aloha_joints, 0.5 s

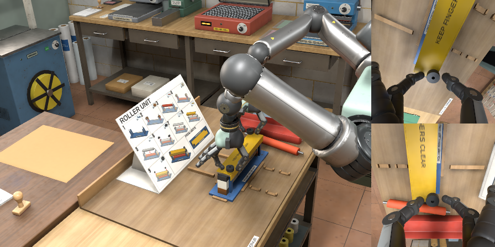R joints 119 27 -114 107 -73 21 162, 507 -126 985, 0 0 -100, 100 10 0, 36, tips 0 -28 144, 23 102 129, 0 26 146, -23 102 129. L joints 133 23 -130 117 -54 26 -163, 469 126 986, -1 0 -100, -95 -32 1, 35, tips 0 27 145, 23 -102 129, 0 -26 146, -23 -103 129. Torso joints 699. Base. Camera -54 1201 1825, 47 -73 -49, -86 -51 -5
[2.324, 0.401, -2.276, 2.044, -0.945, 0.455, -2.851, 0.28, 0.000, 0.027, 0.145, 0.023, -0.102, 0.129, 0.000, -0.026, 0.146, -0.023, -0.103, 0.129, 2.071, 0.478, -1.988, 1.867, -1.270, 0.366, 2.828, 0.29, 0.000, -0.028, 0.144, 0.023, 0.102, 0.129, 0.000, 0.026, 0.146, -0.023, 0.102, 0.129, 0.699, 0.000, 0.000, 0.000]

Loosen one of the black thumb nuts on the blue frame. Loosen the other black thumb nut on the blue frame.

[2.324, 0.402, -2.276, 2.044, -0.945, 0.455, -2.847, 0.18, 0.000, 0.020, 0.145, 0.023, -0.102, 0.129, 0.000, -0.019, 0.147, -0.023, -0.103, 0.129, 2.071, 0.478, -1.989, 1.866, -1.269, 0.366, 2.824, 0.22, 0.000, -0.024, 0.144, 0.023, 0.103, 0.129, 0.000, 0.021, 0.146, -0.023, 0.103, 0.129, 0.699, 0.000, 0.000, 0.000]
